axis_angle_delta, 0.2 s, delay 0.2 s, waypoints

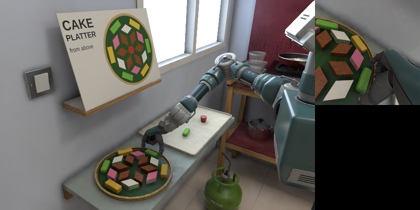R 559 -147 38, 4 17 -98, 97 -26 0, 52, tips 15 1 124, 15 93 126, 6 43 74, -10 41 66, -21 40 59. Base. Camera 238 673 666, 31 -85 -42, -94 -34 1

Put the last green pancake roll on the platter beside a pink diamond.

position: -0.7 -1.9 2.3; rotation: -0.36 0.92 0.16 0.1; gripper: 5.2; thumb: 0.1 -0.1 0.0; index: 0.0 0.0 0.0; middle: 0.0 0.0 0.0; ring: 0.0 0.0 0.0; little: 0.0 0.0 0.0
base: 0.0 0.0 0.0
